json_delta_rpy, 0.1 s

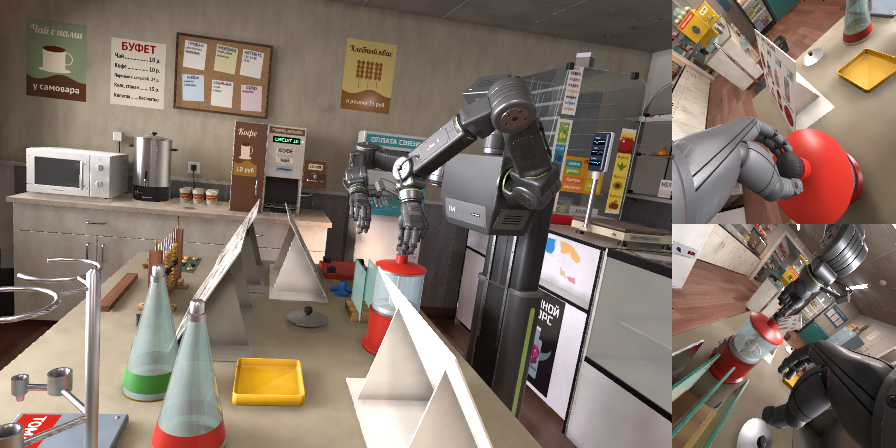R 434 -78 271, 11 24 -96, 23 94 26, 44, tips 13 10 104, 20 67 105, 5 67 105, -8 34 56, -18 33 50. L 428 155 275, -3 -20 -98, -16 -96 21, 31, tips 12 -15 105, 21 -58 105, 5 -59 105, -8 -35 47, -18 -35 43. Base. Camera 1040 1119 508, -39 -90 -17, -92 38 11

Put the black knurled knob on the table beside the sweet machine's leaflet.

{"left": {"position": {"x": 0.5, "y": -0.6, "z": -0.3}, "rotation": {"roll": 0.1, "pitch": 0.0, "yaw": -10.5}, "grip": 0.43, "middle": {"middle_x": 0.0, "middle_y": -1.3, "middle_z": -0.1}}}
